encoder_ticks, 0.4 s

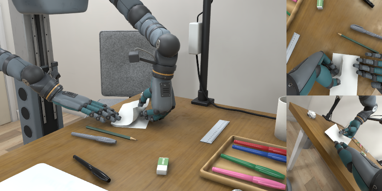R joints -42 8 -8 113 -150 24 143, 248 -95 712, 20 10 -97, 87 44 23, 30, tips 55 104 74, 27 143 97, 4 154 102, -18 145 97, -40 123 86. L joints 49 -2 -61 46 51 -85 16, 396 -9 757, -68 19 -71, -62 36 69, 15, tips 10 -11 125, 20 -40 122, 5 -42 123, -13 -47 122, -27 -49 110. Torso joints 754. Camera 869 -703 1085, -54 79 -30, 83 56 -2
1565,2142,1952,3338,343,2321,3670,30,55,104,74,27,143,97,4,154,102,-18,145,97,-40,123,86,2611,2028,1353,2569,2625,1085,2235,15,10,-11,125,20,-40,122,5,-42,123,-13,-47,122,-27,-49,110,754

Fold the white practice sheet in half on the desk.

1570,2142,1949,3325,347,2312,3665,29,56,104,74,27,143,97,4,154,102,-18,145,97,-40,123,86,2611,2028,1353,2569,2625,1085,2235,15,11,-11,125,21,-40,122,5,-43,123,-12,-47,122,-27,-49,110,754
